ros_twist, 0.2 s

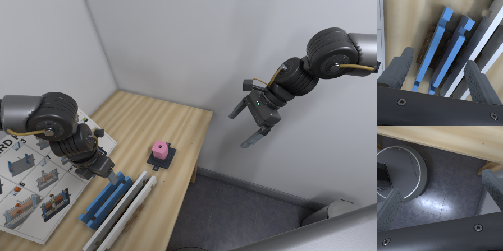R 436 -262 256, 6 50 -86, 99 -11 0, 110. L 447 189 128, 0 0 -100, -55 -84 0, 71. Base. Head -14 49. Camera 126 -20 685, 64 -16 -75, -25 -97 0

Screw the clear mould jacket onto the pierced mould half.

right_twist: {linear: {x: 0.000, y: 0.000, z: 0.000}, angular: {x: 0.00, y: 0.00, z: 0.00}}
right_gripper: {position: 0.110}
left_twist: {linear: {x: -0.077, y: 0.168, z: 0.004}, angular: {x: 0.00, y: 0.00, z: 0.00}}
left_gripper: {position: 0.071}
cmd_vel: {linear: {x: 0.000, y: 0.000}, angular: {z: 0.00}}
head: {pan: 0.00, tilt: 0.00}
